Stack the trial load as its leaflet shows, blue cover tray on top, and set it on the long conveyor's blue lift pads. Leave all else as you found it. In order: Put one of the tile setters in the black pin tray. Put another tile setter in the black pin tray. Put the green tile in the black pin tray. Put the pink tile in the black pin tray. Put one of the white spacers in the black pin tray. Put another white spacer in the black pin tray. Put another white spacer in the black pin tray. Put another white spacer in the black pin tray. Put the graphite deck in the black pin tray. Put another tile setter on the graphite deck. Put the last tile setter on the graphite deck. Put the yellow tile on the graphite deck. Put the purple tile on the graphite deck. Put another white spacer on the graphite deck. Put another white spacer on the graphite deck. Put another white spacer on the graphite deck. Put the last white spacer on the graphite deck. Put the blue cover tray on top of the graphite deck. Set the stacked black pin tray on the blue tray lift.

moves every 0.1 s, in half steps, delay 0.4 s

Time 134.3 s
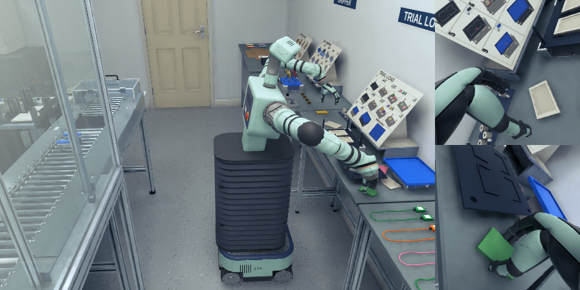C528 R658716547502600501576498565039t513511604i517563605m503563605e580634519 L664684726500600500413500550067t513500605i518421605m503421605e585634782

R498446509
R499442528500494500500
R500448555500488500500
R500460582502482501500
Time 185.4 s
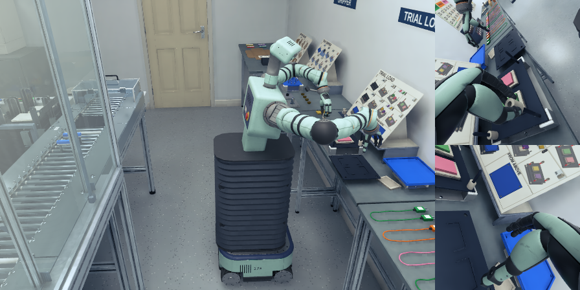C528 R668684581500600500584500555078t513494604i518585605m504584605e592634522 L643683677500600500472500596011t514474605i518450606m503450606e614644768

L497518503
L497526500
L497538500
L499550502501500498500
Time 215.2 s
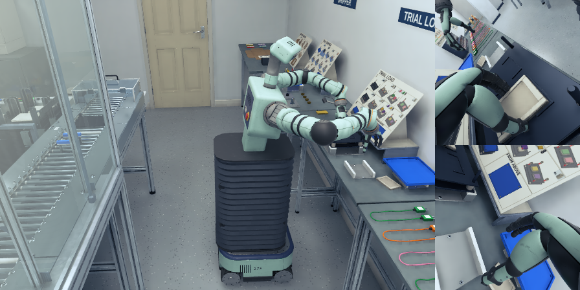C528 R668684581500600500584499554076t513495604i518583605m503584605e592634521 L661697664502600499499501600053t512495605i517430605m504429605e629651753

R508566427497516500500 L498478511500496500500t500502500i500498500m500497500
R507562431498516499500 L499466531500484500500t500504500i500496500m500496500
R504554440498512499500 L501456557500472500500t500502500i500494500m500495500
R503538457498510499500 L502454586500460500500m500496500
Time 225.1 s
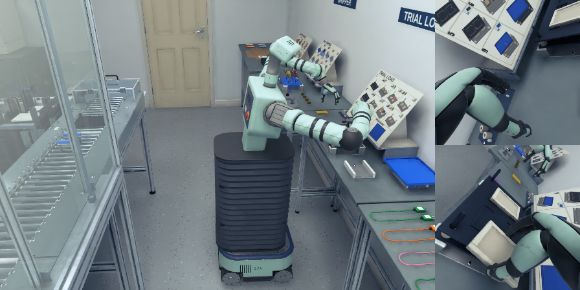C528 R663692632500600501514499599053t513505605i517570605m503571605e628653544 L664684726499600500414499550066t512500605i518421606m504422605e585630781

R498498499501500498500
hold
hold
hold
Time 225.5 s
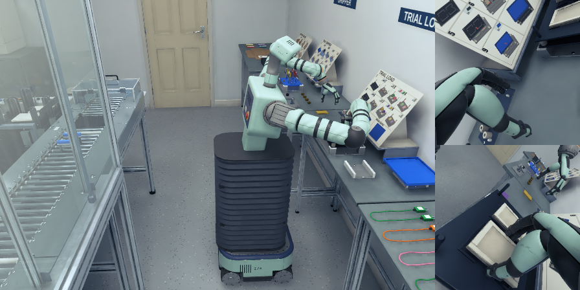C528 R661695644500600501497499600053t513505605i517570605m503571605e634656554 L664684727499600500414499550066t512500605i518421606m504422605e585630781

R497496497
hold
R498496496
hold
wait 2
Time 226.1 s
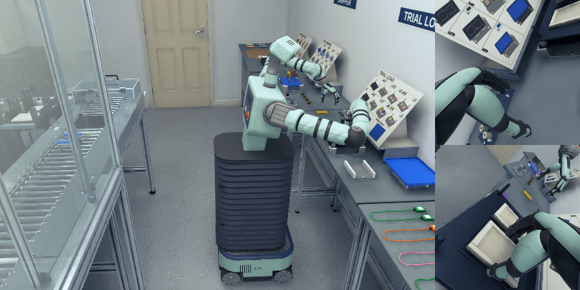C528 R661695644500600502497498600053t513505605i517570605m503571605e634656554 L664684726499600500414499550066t512500605i518421606m504422605e585630781

R497500500
R496502499500500503500
R496506499
R497508500
R498506499
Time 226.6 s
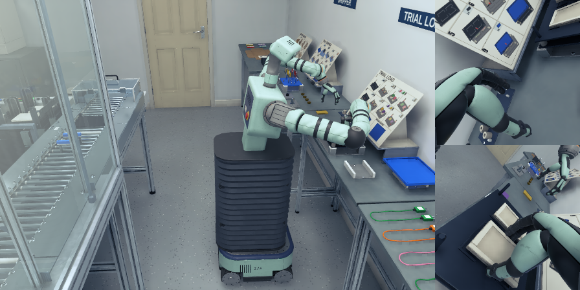C528 R661695644500600502497498600053t513505605i517570605m503571605e634656553 L664684726499600500414499550066t512500605i518421606m504422605e585630781

R498502499t500518499
hold
hold
Rt500509500i500494500m500497500 L499508513498492499500t500506500i500494500m500493500
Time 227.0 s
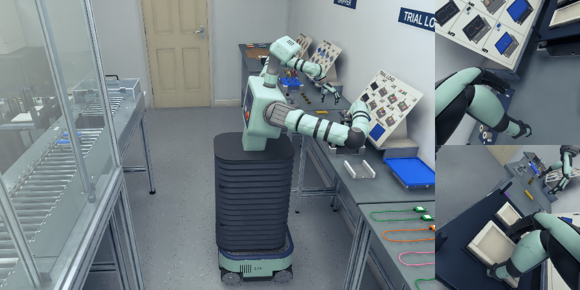C528 R661697644499600502497498600053t513505605i517570605m503571605e634657554 L664684726499600500414499550066t512500605i518421606m504422605e585630781

R498498499t501500500i500499500m500499500 L502520534498484499500t500507500i500493500
R498498499500500500500t500499500i500501500m500501500 L506538561501474498500
Rt500498500i500502500m500502500 L507554583501466498500
R498490496500502500500t500498500i500502500m500503500 L507562596501460498500
R499478489500506500500t500498500i500503500m500503500 L507564602501458498500
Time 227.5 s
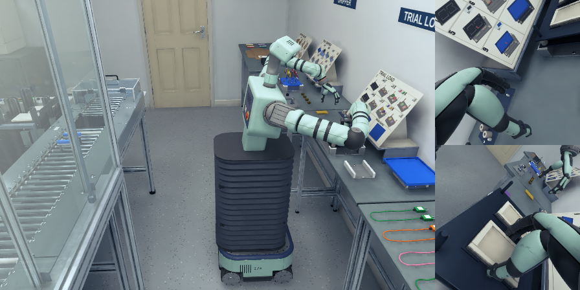C528 R661697644499600502497498600053t513505605i517571605m503571605e634658554 L664685728499600500412500548068t512501605i518420606m504421605e585630781

R500464466500514500500t500497500i500506500m500505500 L508564600500458497500
R503456442500526500500t500498500i500505500 L508560592500460497500
R507456413500540500500 L503544569501470498500
R510458394499550502500 L502524544503480500500
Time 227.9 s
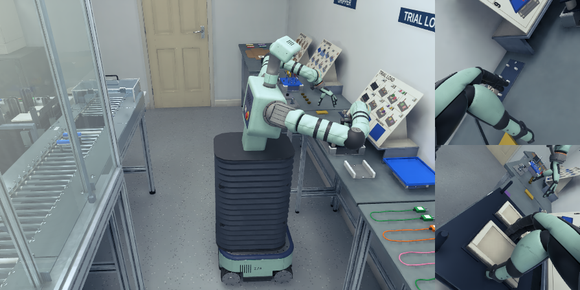C528 R661697644499600502498498600058t513502605i518573605m503573605e634657554 L666696745500600500403500526080t512507604i518414605m504415605e580631782

R510464384499554502500 L500510518
R512472383497554500500
R512484383497554500500
R512494383497554500500
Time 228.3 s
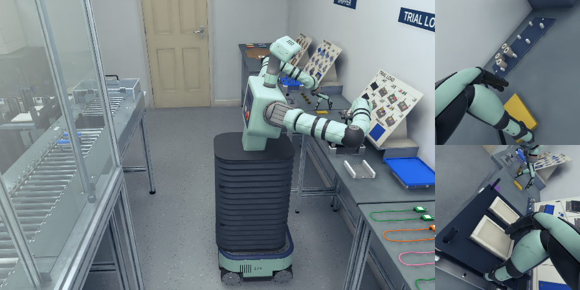C528 R663688632500600502518498598065t513500605i518578606m503578605e627650543 L668710764501600499400501498080t512507604i518414605m504415605e580634783

R509500386499550502500
R510502394499546502500
R507502422497536500500
R505502451498522499500
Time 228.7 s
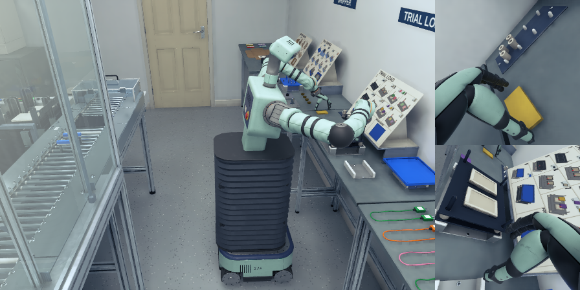C528 R665683606500600501556499583066t513500605i518578605m503578605e608640528 L668711767501600500400501494080t512507604i518414605m504415605e580635783

R501500477498510499500
hold
L499496502
hold
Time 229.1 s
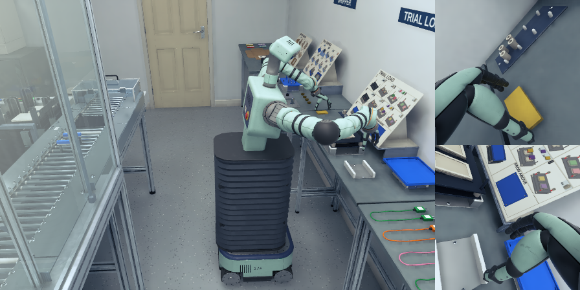C528 R668683584500600500581500559066t513500605i518578605m503578605e594634522 L668711767501600500400501494080t512507604i518414605m504415605e580635783

R498496499
L498498499
L498504499
R497498500 L498510499
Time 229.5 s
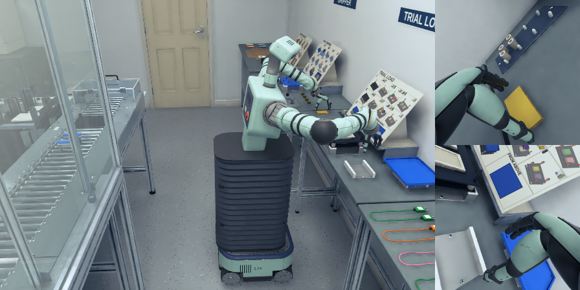C528 R668684581500600500583500555066t513500605i518578605m503578605e592633522 L668711767501600500400501494080t512507604i518414605m504415605e580635783

L497514500498498499500
L497518500
L500512500
L498506499
